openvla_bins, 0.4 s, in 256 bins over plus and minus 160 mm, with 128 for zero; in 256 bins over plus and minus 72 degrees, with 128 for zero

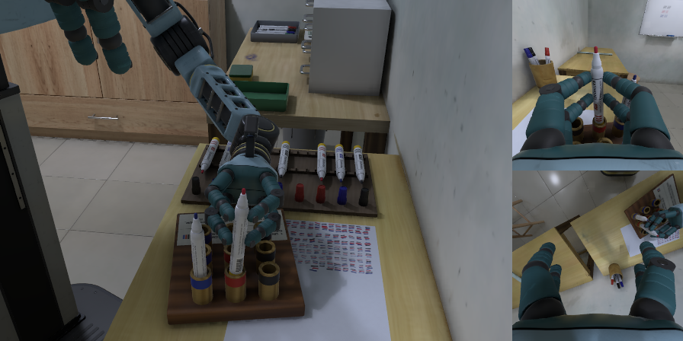R -152 -61 304, 0 86 51, 55 -43 72, 112, tips 19 -66 131, 19 66 131, -19 66 131, -19 -66 131. L -19 66 575, -7 52 -85, -100 -8 4, 11, tips 18 13 131, 19 -15 130, -19 -13 131, -19 15 131. Base. Camera 1241, 0 -86 -51

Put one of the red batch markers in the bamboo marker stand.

128 128 128 128 128 128 255 128 128 128 128 128 128 128 128 128 128 128 128 124 134 132 128 130 124 0 128 128 128 128 128 128 128 128 128 128 126 127 128 128 128
